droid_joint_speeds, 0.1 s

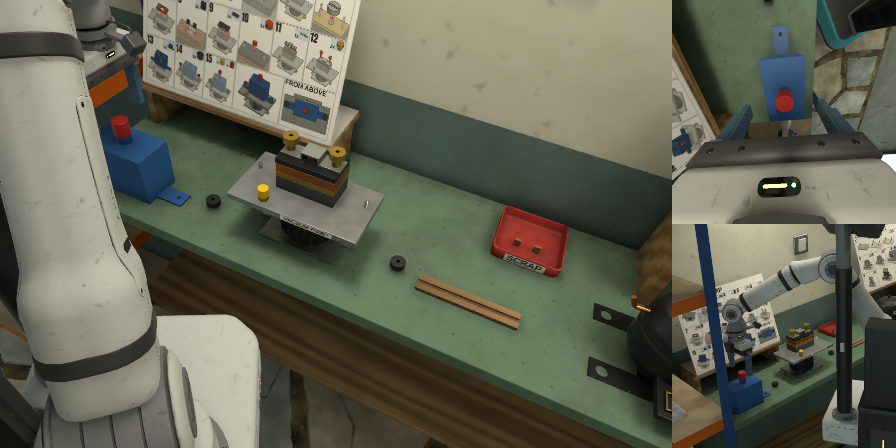R joints -104 26 93 0 61 -46, -74 533 160, 0 0 -100, -49 -87 0, 94. Torso joints 455. Base. Camera 206 -188 648, 11 68 -72, 99 -8 8

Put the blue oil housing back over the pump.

[0.00, 0.06, 0.15, 0.00, -0.21, 0.00, 0.15, -0.001, 0.000, 0.000, 0.00]
